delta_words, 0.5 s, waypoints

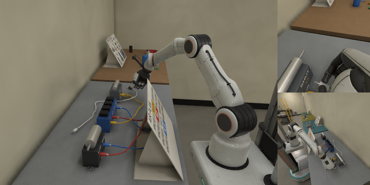R -49 595 1372, -54 80 -24, 4 32 95, 0, tips 26 51 155, 26 78 156, 9 64 88, -14 62 79, -31 60 72. Base. Camera 1509, 1 41 91, 100 -3 0

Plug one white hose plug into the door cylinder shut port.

R left 1 down 21 away 3 cw 1t500516492i503484490m500501498r499501498l500501498 B500500500
